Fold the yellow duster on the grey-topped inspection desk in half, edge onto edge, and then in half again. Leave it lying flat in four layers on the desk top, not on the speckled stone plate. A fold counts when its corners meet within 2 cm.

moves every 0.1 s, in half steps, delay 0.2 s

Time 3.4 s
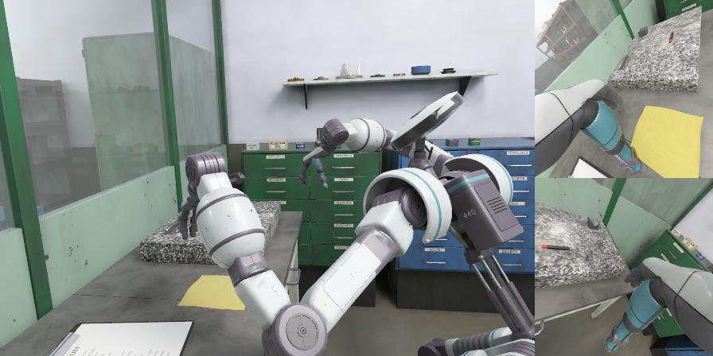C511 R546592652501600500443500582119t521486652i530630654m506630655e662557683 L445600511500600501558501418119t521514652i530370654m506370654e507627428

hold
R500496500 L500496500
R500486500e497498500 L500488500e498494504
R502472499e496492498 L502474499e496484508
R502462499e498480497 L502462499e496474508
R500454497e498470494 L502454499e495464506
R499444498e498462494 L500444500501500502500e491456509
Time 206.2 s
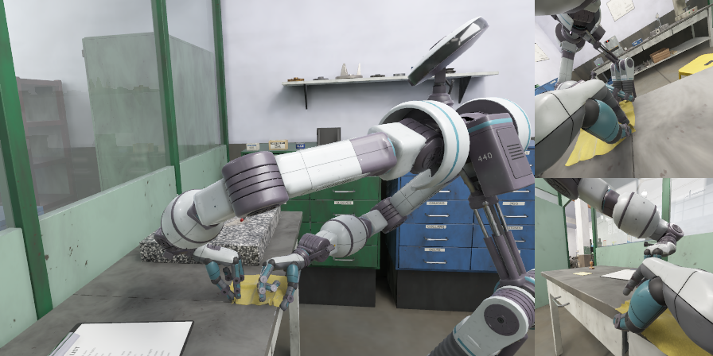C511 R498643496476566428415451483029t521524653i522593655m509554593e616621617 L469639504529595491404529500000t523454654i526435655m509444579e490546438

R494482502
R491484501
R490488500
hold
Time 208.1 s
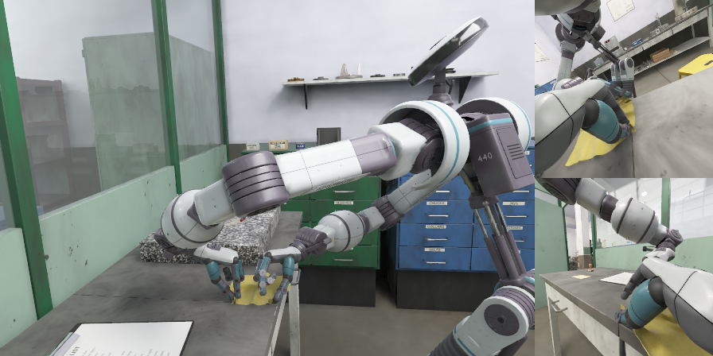C511 R495638497476566429415451483011t522535653i524578655m509554593e614618617 L469639504529595491404529500000t523454654i526435655m509444579e490546438

Rt500505500i501495500
Rt500505500i501495500
Rt499505500i500495500
Rt499505500i500495500
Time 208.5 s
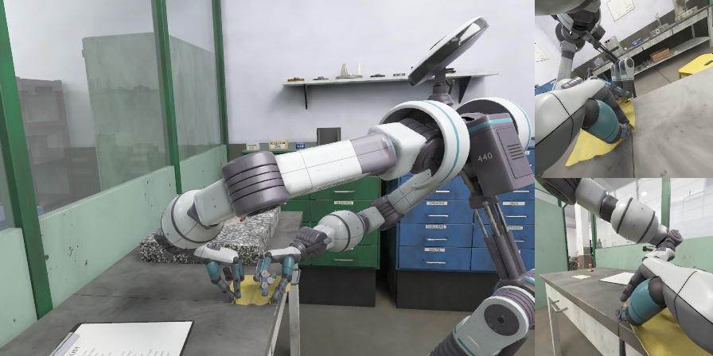C511 R495638497476566429415451483002t522541653i524572655m509554593e614618618 L469639504529595491404529500000t523454654i526435655m509444579e490546438

Rt500505500i501494500
Rt500505500i501494499
Rt500505500i501494499
R503502500t500506500
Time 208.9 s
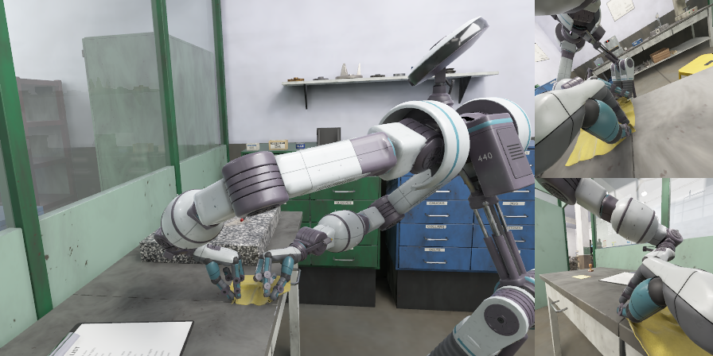C511 R495638497476566429415451483000t521546654i525567656m509554593e614618618 L469639504529595491404529500000t523454654i526435655m509444579e490546438

R506502501t500507499
R506502501t500505498i500498499
R506502501t501508497i501493498m500500498
R504504502t501511496i502488496m500499496
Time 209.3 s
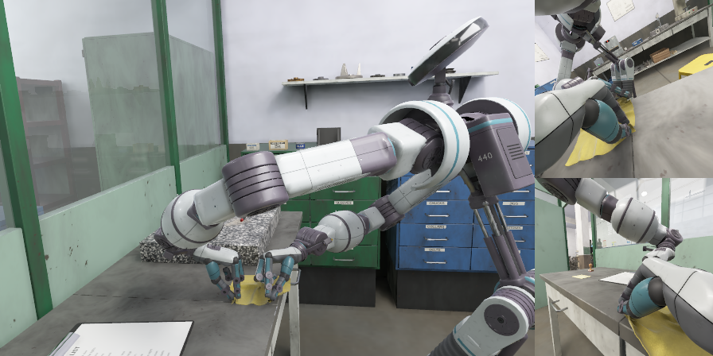C511 R496638497476566429415451483000t521550654i525566655m509554593e615619618 L469639504529595491404529500000t523454654i526435655m509444579e490546438

R504504502t501513495i502486495
R504504502m500500496
R506504501t502513496m500500496
R506504501m500500496
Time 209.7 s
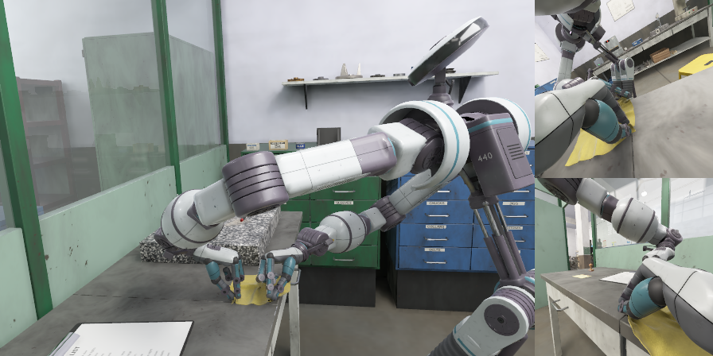C511 R497638497476566429415451483000t521550653i525565655m509554590e615619618 L469639504529595491404529500000t523454654i526435655m509444579e490546438

R506502501m500500496
R506502501m500500496
R506502501m500500496
R506504501m500500496
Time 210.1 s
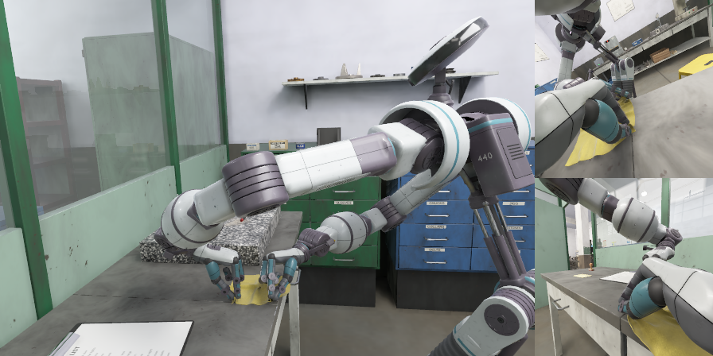C511 R498639497476566429415451483000t521551653i525565655m509554584e617620618 L469639504529595491404529500000t523454654i526435655m509444579e490546438

R504504502m500501497
R506502501
R504502499m500502499
hold
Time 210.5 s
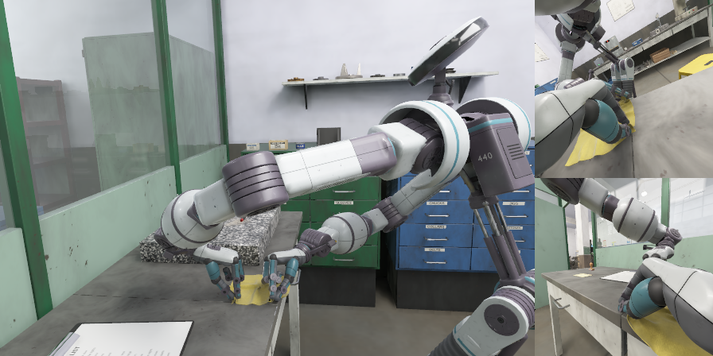C511 R499640498476566429415451483000t521551653i525565655m509554580e618621618 L469639504529595491404529500000t523454654i526435655m509444579e490546438

R503502500
hold
hold
hold
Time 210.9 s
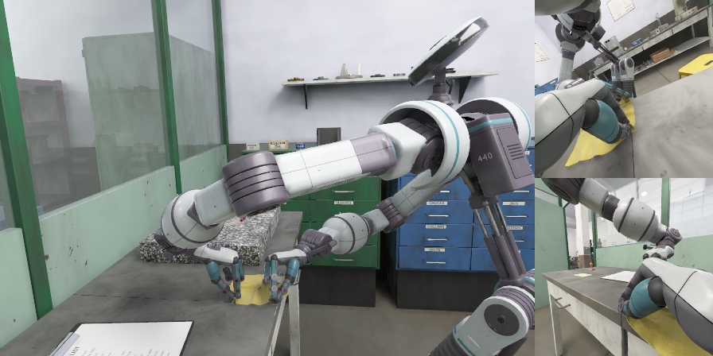C511 R500640498476566429415451483000t521551653i525565655m509556579e618621618 L469639504529595491404529500000t523454654i526435655m509444579e490546438

R497496500500502500500 L498496501
R497492500502502499500 L498492501
R497486500503504498500 L497488502
R497480502505506497500 L497484502
R497478500506506495500 L495480503
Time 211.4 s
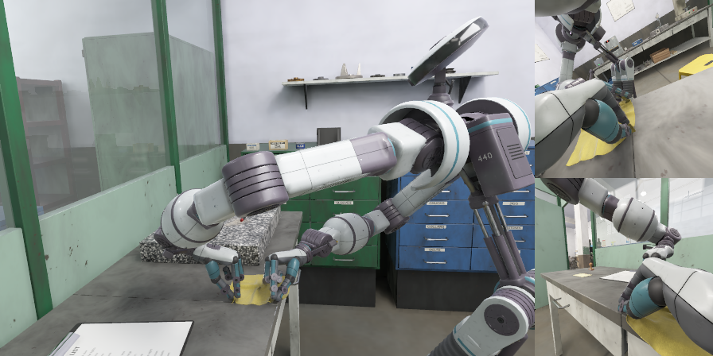C511 R499640498476566429414451484000t521551653i525565655m509556579e619622618 L469638504529595491404529500000t523454654i526435655m509444579e490546438

R496476501508508494500 L495478503
R496478501509508496500 L495480503
R495482503506506495500 L496484501
R497484502505504497500 L497486502
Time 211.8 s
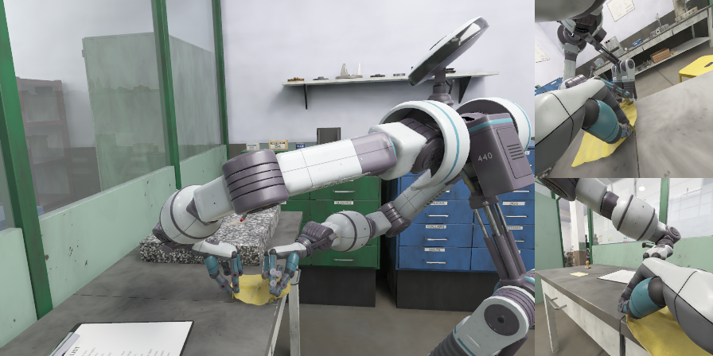C511 R499635498475570433412455485000t521551653i525565655m509556579e620625614 L468634504529595491404529500000t523454654i526435655m509444579e490545438

R497488502503504498500 L497490502
hold
R500498500
Rt502510497i502490497
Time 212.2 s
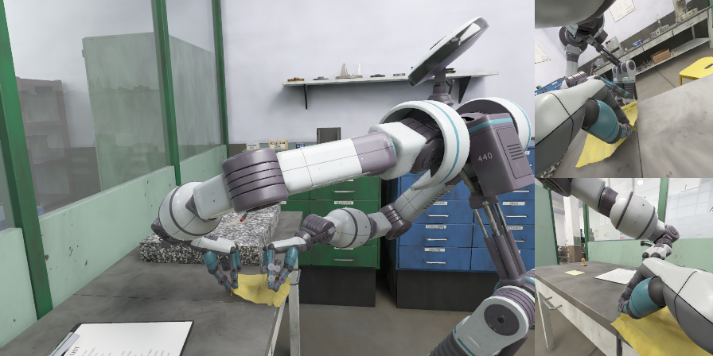C511 R498632499474573437410457487000t521551653i525565655m509556579e619626611 L467631505529595491404529500000t523454654i526435655m509444579e490544438

Rt501504498i501496499m500500499
Rt501502499i501498500m500499502
Rt500500499i500501500m500498506
Rt500503499i500499500m500499509
